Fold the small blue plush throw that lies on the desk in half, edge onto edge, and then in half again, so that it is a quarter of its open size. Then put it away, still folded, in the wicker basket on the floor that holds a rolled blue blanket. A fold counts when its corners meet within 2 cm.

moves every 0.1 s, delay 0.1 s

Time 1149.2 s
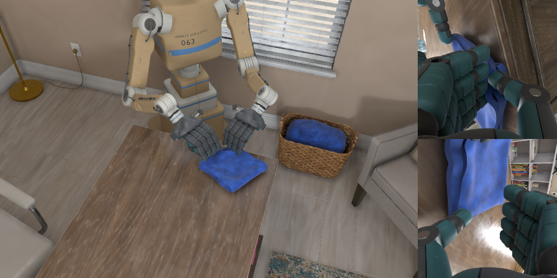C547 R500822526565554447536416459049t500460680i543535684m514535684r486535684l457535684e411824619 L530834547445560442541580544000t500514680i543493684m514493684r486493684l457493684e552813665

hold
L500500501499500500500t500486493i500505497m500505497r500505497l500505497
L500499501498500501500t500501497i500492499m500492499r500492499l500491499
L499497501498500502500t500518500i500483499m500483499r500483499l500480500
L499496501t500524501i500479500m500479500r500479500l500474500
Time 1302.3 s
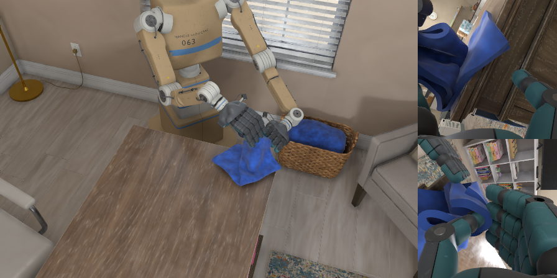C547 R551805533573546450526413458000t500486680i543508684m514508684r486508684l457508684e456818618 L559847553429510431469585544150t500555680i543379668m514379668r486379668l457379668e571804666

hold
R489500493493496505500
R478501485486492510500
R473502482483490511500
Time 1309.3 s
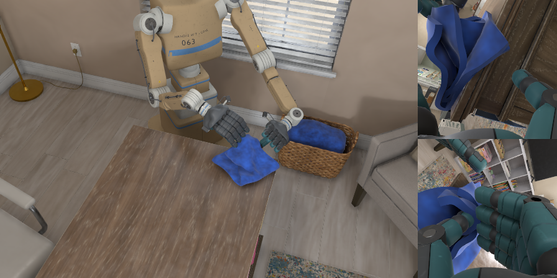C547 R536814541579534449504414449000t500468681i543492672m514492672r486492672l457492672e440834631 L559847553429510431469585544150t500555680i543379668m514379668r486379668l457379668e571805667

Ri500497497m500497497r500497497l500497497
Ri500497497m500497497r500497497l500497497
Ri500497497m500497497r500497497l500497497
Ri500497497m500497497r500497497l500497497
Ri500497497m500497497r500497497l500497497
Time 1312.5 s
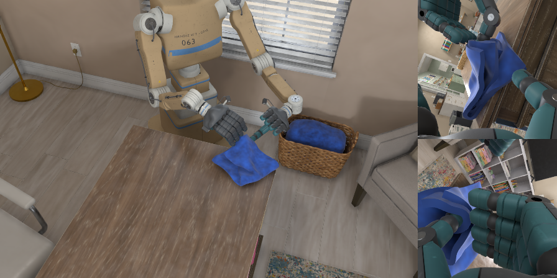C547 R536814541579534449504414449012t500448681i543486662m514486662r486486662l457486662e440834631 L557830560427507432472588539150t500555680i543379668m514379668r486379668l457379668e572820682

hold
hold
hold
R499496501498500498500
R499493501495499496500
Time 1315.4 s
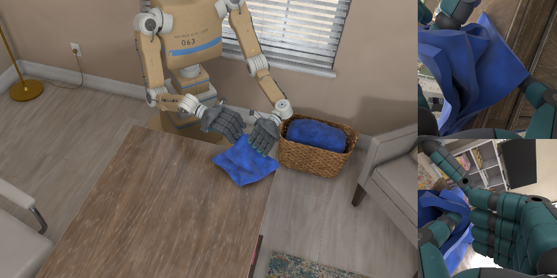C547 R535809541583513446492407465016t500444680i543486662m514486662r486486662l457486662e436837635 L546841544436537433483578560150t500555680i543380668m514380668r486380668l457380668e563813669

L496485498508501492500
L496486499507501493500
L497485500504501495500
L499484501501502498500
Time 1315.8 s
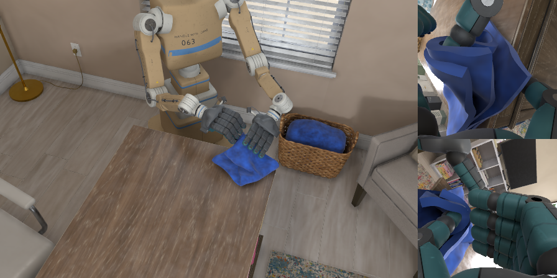C547 R535809541583513446492407465016t500444680i543486662m514486662r486486662l457486662e436837635 L544836543439550438492573568150t500555680i543379668m514379668r486379668l457379668e563808665

L499483502500502500500
L500485502499501501500
L501488504494501506500
L502492506490501511500
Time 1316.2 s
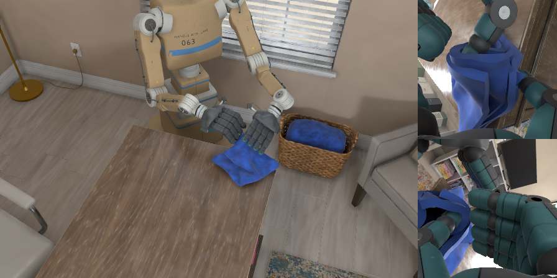C547 R535809541583513446492407465016t500444680i543486662m514486662r486486662l457486662e436837635 L544830543436546438491575565150t500555680i543379668m514379668r486379668l457379668e564807664

L504496507487500513500
L504496507486500513500
L504497507487500514500
L503496506488500513500
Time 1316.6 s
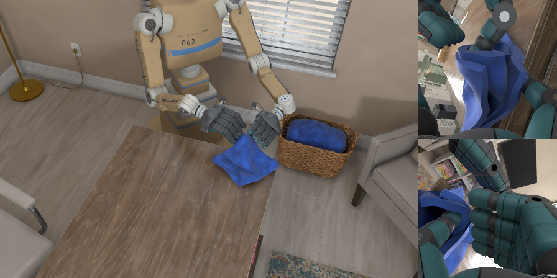C547 R535809541583513446492407464016t500444680i543486662m514486662r486486662l457486662e436837635 L546828545429520432476583550150t500555680i543380668m514380668r486380668l457380668e566812669

L502497505492499508500
hold
L499498502
hold
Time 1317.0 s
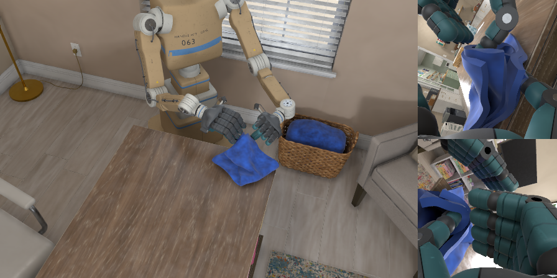C547 R535809541583513446492407465016t500444680i543486662m514486662r486486662l457486662e436837635 L547828546429511430469584544150t500555680i543380668m514380668r486380668l457380668e566813671

L499498502
hold
R501495502500499500500
R502491503
R503489503500498500500
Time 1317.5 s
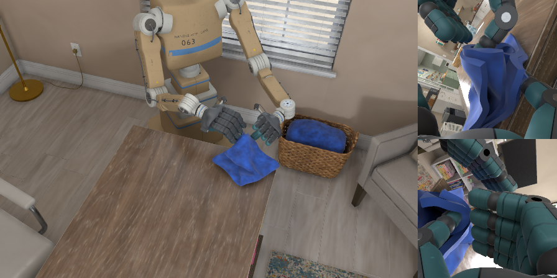C547 R536807541584513447492407464016t500444680i543486662m514486662r486486662l457486662e436837635 L547828546429511430469584544150t500555680i543380668m514380668r486380668l457380668e566813670

R504490504500497500500
R505493505500497500500
R507496506500496500500
R509497507499496500500
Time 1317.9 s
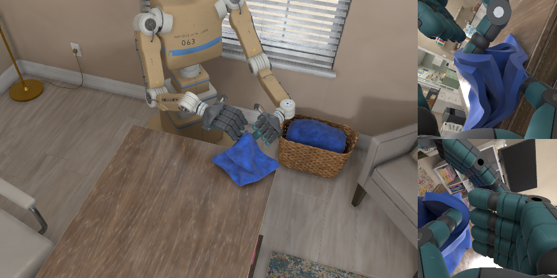C547 R538805543586513451494407464016t500444680i543486662m514486662r486486662l457486662e437835633 L547828546429511430469584544150t500555680i543380668m514380668r486380668l457380668e566813670

R509497507499496500500
R510497507500496500500
R509497506500496500500 L499497502
R505499504 L500493501501500501500
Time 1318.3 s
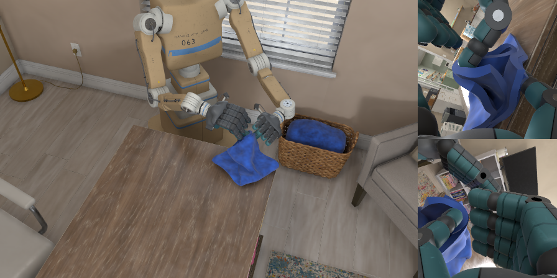C547 R542805545589513456496407464016t500444680i543486662m514486662r486486662l457486662e439834632 L547828545429511430469584544150t500555680i543380668m514380668r486380668l457380668e566813670

L501488499
R500500501 L501485499
R500500501 L501485499501500501500
R500500501 L502486499
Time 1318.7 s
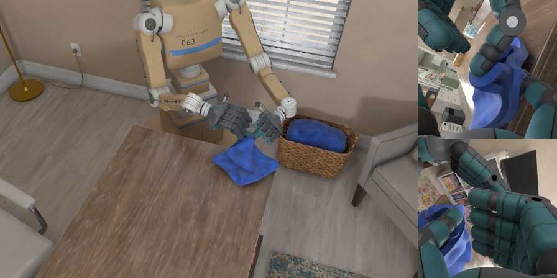C547 R543805545589513457496407464016t500444680i543486662m514486662r486486662l457486662e439834632 L548823544429511431468583546150t500555680i543380668m514380668r486380668l457380668e567811669

L502487499501500501500
R500499501 L500491501
L499495502
hold
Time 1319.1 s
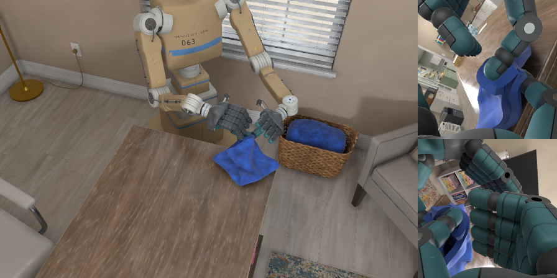C547 R543806545589513457496407464016t500444680i543486662m514486662r486486662l457486662e439834632 L548820543429511431468582547150t500555680i543380668m514380668r486380668l457380668e568810668

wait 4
R501498502
hold
hold
hold
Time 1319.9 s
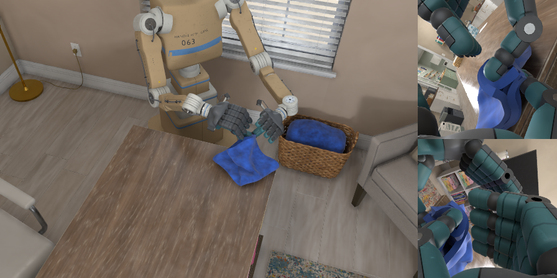C547 R543806545589513457496407464016t500444680i543486662m514486662r486486662l457486662e439835632 L548820543429511431468582546150t500555680i543380668m514380668r486380668l457380668e568810668

R497498503
R494498505
R492498506
R493499506
R494499506
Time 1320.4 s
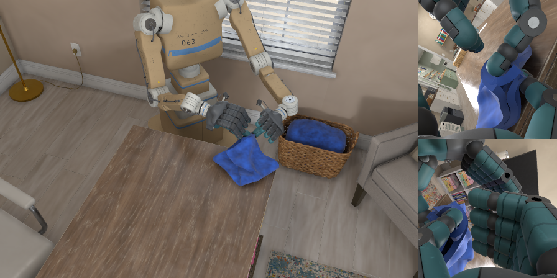C547 R541806547589513457496407464016t500444680i543486662m514486662r486486662l457486662e437836634 L548820543429511431468582546150t500555680i543380668m514380668r486380668l457380668e568810668

R493499505
R493498505
R493498505
R493499505
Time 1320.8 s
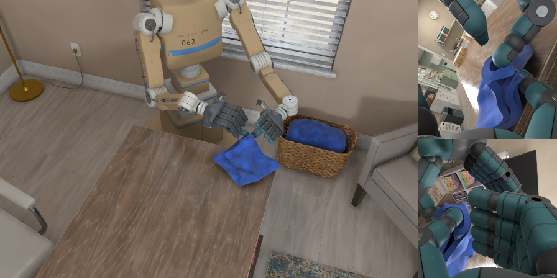C547 R538806549589513457496407464016t500444680i543486662m514486662r486486662l457486662e435837635 L548820543429511431468582546150t500555680i543380668m514380668r486380668l457380668e568810668

R493499505
R493498505
R494498505
R496499504
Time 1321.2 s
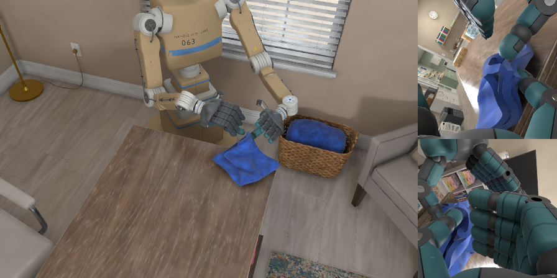C547 R535806550589513457496407464016t500444680i543486662m514486662r486486662l457486662e432838636 L548820543429511431468582546150t500555680i543380668m514380668r486380668l457380668e568810668

hold
hold
R500498501
R499498502
R492497505
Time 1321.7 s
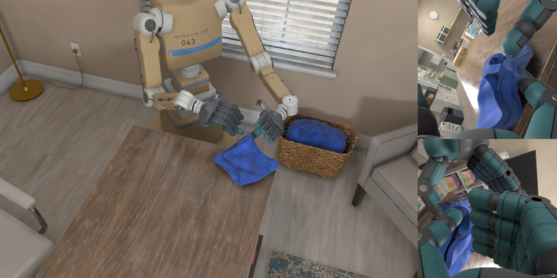C547 R534806551589513457496407464016t500444680i543486662m514486662r486486662l457486662e431838637 L548820543429511431468582546150t500555680i543380668m514380668r486380668l457380668e568809668

R486498508
R483497510
R483497510
R485497508
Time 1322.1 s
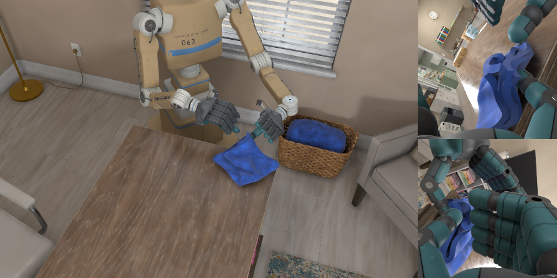C547 R528806554589513456496407464016t500444680i543486662m514486662r486486662l457486662e424839638 L548820543429511431468582546150t500555680i543380668m514380668r486380668l457380668e568810668

R488498507
R490498507
R490497507
R489498507
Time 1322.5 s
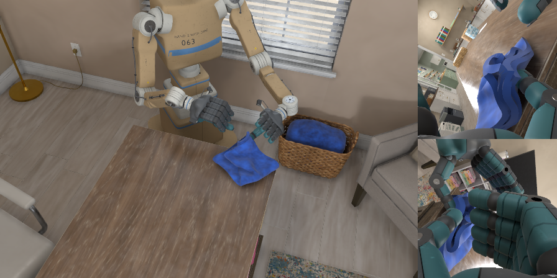C547 R523806557589513457496407464016t500444680i543486662m514486662r486486662l457486662e418840640 L548820543429511431468582546150t500555680i543380668m514380668r486380668l457380668e568809668

R490498506
R494498504
hold
hold
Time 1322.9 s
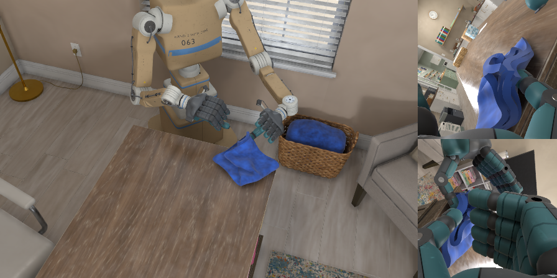C547 R519805559589513457496407464016t500444680i543486662m514486662r486486662l457486662e415840641 L548820543429511431468582546150t500555680i543380668m514380668r486380668l457380668e568809668

hold
hold
Ri500506505m500506505r500506505l500506505
Ri500507505m500507505r500507505l500507505
Ri500507505m500507505r500507505l500507505
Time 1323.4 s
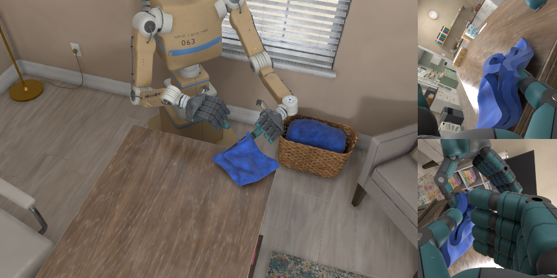C547 R519805559589513457496407464019t500444680i543490665m514490665r486490665l457490665e415840641 L548820543429511431468582546150t500555680i543380668m514380668r486380668l457380668e568809668

Ri500507505m500507505r500507505l500507505
Ri500507505m500507505r500507505l500507505
Ri500507505m500507505r500507505l500507505
Ri500508504m500508504r500508504l500508504
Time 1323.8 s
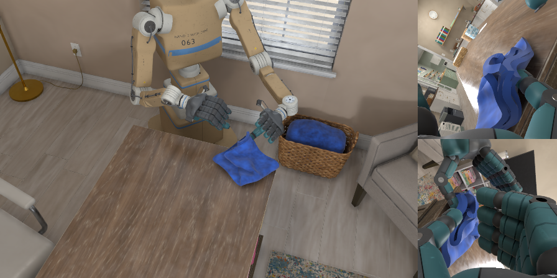C547 R519805559589513457496407464027t500444680i543498671m514498671r486498671l457498671e415840641 L548820543429511431468582546150t500555680i543380668m514380668r486380668l457380668e568809668

Ri500508504m500508504r500508504l500508504
Ri500508504m500508504r500508504l500508504
Ri500508504m500508504r500508504l500508504
Ri500508504m500508504r500508504l500508504
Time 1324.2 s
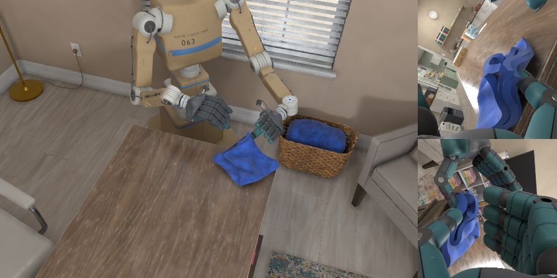C547 R519805559589513457496407464036t500444680i543507675m514507675r486507675l457507675e415840641 L548820543429511431468582546150t500555680i543380668m514380668r486380668l457380668e568809668

Ri500508504m500508504r500508504l500508504
Ri500508503m500508503r500508503l500508503 Li500507505m500507505r500507505l500507505
Ri500508503m500508503r500508503l500508503 Li500508506m500508506r500508506l500508506
Ri500509503m500509503r500509503l500509503 Li500508506m500508506r500508506l500508506
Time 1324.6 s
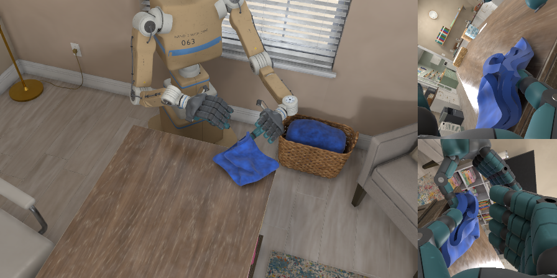C547 R519805559589513457496407464046t500444680i543516679m514516679r486516679l457516679e415840641 L548820543429511431468582546145t500555680i543384671m514384671r486384671l457384671e568809668

Ri500509503m500509503r500509503l500509503 Li500508505m500508505r500508505l500508505
Ri500509503m500509503r500509503l500509503 Li500509505m500509505r500509505l500509505
Ri500509502m500509502r500509502l500509502 Li500509505m500509505r500509505l500509505
Ri500509502m500509502r500509502l500509502 Li500509505m500509505r500509505l500509505
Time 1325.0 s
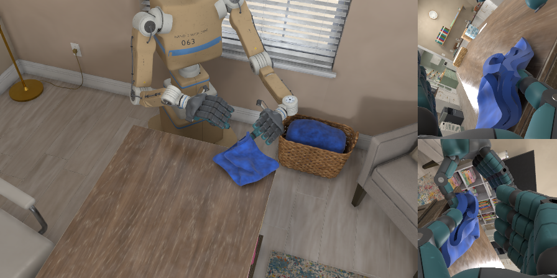C547 R519805559589513457496407464056t500444680i543526683m514526683r486526683l457526683e415840641 L548820543429511431468582546136t500555680i543394678m514394678r486394678l457394678e568809668

Ri500509502m500509502r500509502l500509502 Li500509504m500509504r500509504l500509504
Ri500509502m500509502r500509502l500509502 Li500509504m500509504r500509504l500509504
Ri500509501m500509501r500509501l500509501 Li500508504m500508504r500508504l500508504
Ri500509501m500509501r500509501l500509501 Li500508503m500508503r500508503l500508503
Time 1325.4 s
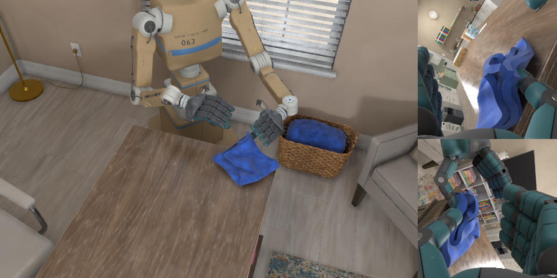C547 R519805559589513457496407464066t500444680i543537685m514537685r486537685l457537685e415840641 L548820543429511431468582546125t500555680i543404682m514404682r486404682l457404682e568809668

Ri500509501m500509501r500509501l500509501 Li500506502m500506502r500506502l500506502
Ri500509501m500509501r500509501l500509501
Ri500508500m500508500r500508500l500508500 Li500504501m500504501r500504501l500504501
Ri500507500m500507500r500507500l500507500 Li500504501m500504501r500504501l500504501
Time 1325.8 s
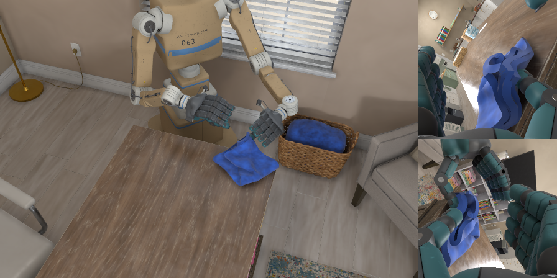C547 R519805559589513457496407464076t500444680i543547686m514547686r486547686l457547686e415840641 L548820543429511431468582546119t500555680i543410685m514410685r486410685l457410685e568809668

Ri500506499m500506499r500506499l500506499 Li500504501m500504501r500504501l500504501
Ri500506499m500506499r500506499l500506499 Li500504501m500504501r500504501l500504501
Ri500506499m500506499r500506499l500506499 Li500504501m500504501r500504501l500504501
Ri500507499m500507499r500507499l500507499 Li500504501m500504501r500504501l500504501
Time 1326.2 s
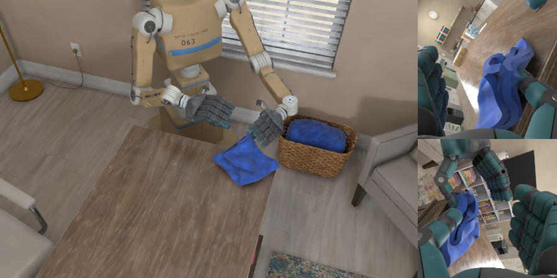C547 R519805559589513457496407464084t500444680i543554685m514554685r486554685l457554685e415840641 L548820543429511431468582546115t500555680i543415686m514415686r486415686l457415686e568809668

Ri500507499m500507499r500507499l500507499
Ri500507499m500507499r500507499l500507499 Li500503500m500503500r500503500l500503500
Li500503500m500503500r500503500l500503500
Li500503500m500503500r500503500l500503500
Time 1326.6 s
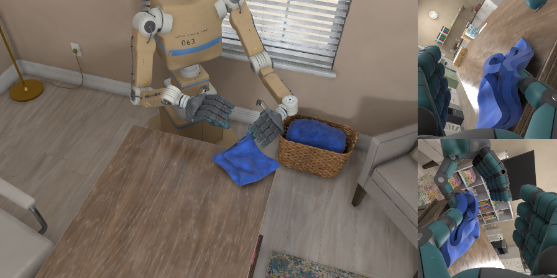C547 R519805559589513457496407464091t500444680i543562684m514562684r486562684l457562684e415840641 L548820543429511431468582546110t500555680i543419686m514419686r486419686l457419686e568809668

Li500504500m500504500r500504500l500504500
Li500504500m500504500r500504500l500504500
Li500504500m500504500r500504500l500504500
Li500504500m500504500r500504500l500504500
Li500504500m500504500r500504500l500504500
Li500504500m500504500r500504500l500504500
Li500504500m500504500r500504500l500504500
Li500504500m500504500r500504500l500504500
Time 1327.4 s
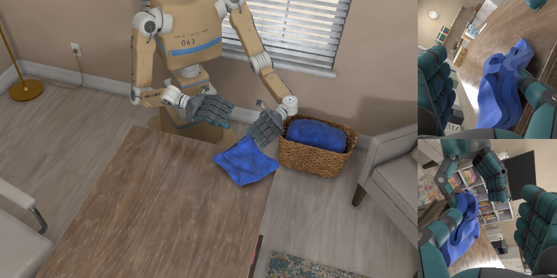C547 R519805559589513457496407464092t500444680i543562684m514562684r486562684l457562684e415840641 L548820543429511431468582546100t500555680i543429686m514429686r486429686l457429686e568809668

Li500504500m500504500r500504500l500504500
Li500504500m500504500r500504500l500504500
Li500504500m500504500r500504500l500504500
Li500504500m500504500r500504500l500504500
Li500504500m500504500r500504500l500504500
hold
Li500503500m500503500r500503500l500503500
Li500503499m500503499r500503499l500503499
hold
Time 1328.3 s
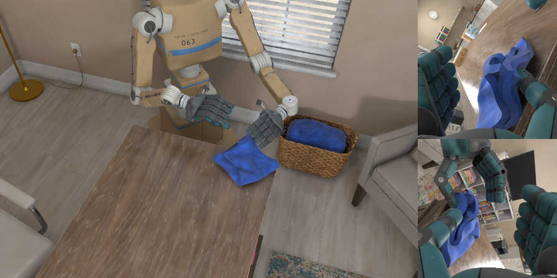C547 R519805559589513457496407464092t500444680i543562684m514562684r486562684l457562684e415840641 L548820543429511431468582546091t500555680i543439686m514439686r486439686l457439686e568809668

Li500503499m500503499r500503499l500503499
Li500503499m500503499r500503499l500503499
Li500504499m500504499r500504499l500504499
Li500504499m500504499r500504499l500504499
Li500504499m500504499r500504499l500504499
Li500504499m500504499r500504499l500504499
Li500504499m500504499r500504499l500504499
hold
Lt500497500
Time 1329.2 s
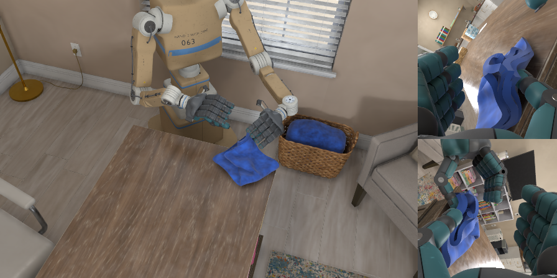C547 R519805559589513457496407464092t500444680i543562684m514562684r486562684l457562684e415840641 L548820543429511431468582546082t500555680i543447683m514447683r486447683l457447683e568809668

L499498503t500491500i500507500m500507500r500507500l500507500
L499499504t500488500i500512500m500512500r500512500l500512500
L498501504t500488500i500512500m500512500r500512500l500512500
L498501504t500488500i500512500m500512500r500512500l500512500
L498500504t500499500i500501500m500501500r500501500l500501500
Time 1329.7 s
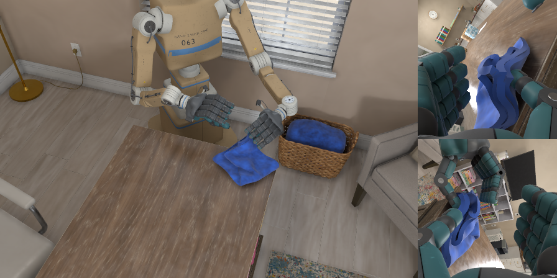C547 R519805559589513457496407464092t500444680i543562684m514562684r486562684l457562684e415840641 L548821544429511431468582546059t500544680i543459684m514459684r486459684l457459684e567811669

L499500504t500494500i500502500m500502500r500502500l500502500
L499500504t500496500i500504500m500504500r500504500l500504500
L498500504t500495500
L498501503t500495500i500505500m500505500r500505500l500505500
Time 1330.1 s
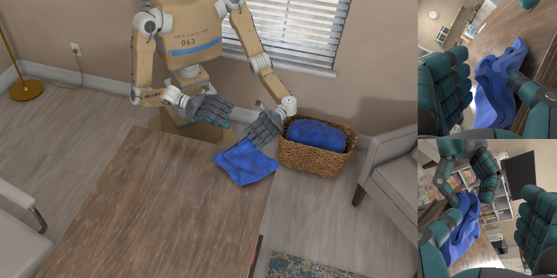C547 R519805559589513457496407464092t500444680i543562684m514562684r486562684l457562684e415840641 L547822545429511431468582546051t500540680i543463684m514463684r486463684l457463684e567812670

L499501503i500501500m500501500r500501500l500501500
L499500504t500490498i500503499m500503499r500503499l500503499
L498500504t500498500i500501500m500501500r500501500l500501500
Lt500495499i500503500m500503500r500503500l500503500
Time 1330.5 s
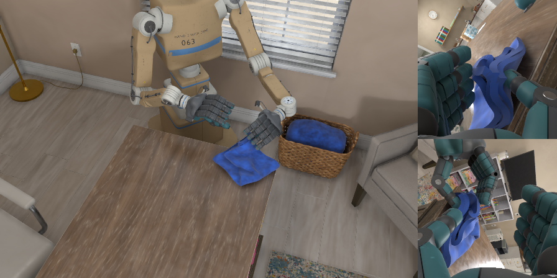C547 R519805559589513457496407464092t500444680i543562684m514562684r486562684l457562684e415840641 L547823545429511431468582546043t500535680i543466683m514466683r486466683l457466683e567813670

L499499503t500496499i500503500m500503500r500503500l500503500
Lt500497500
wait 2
Lt500501500i500501500m500501500r500501500l500501500
Lt500499500
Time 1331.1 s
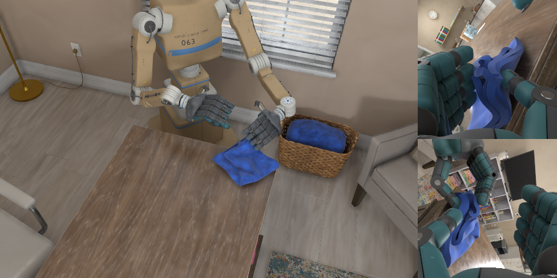C547 R519805559589513457496407464092t500444680i543562684m514562684r486562684l457562684e415840641 L547824545429511431468582546038t500533680i543469683m514469683r486469683l457469683e567813670

L499499503t500495499i500503500m500503500r500503500l500503500
L498501504t500490497i500505499m500505499r500505499l500505499
L498502505t500488497i500506499m500506499r500506499l500506499
L499501504t500490497i500506499m500506499r500506499l500506499
L499501504t500492498i500505499m500505499r500505499l500505499
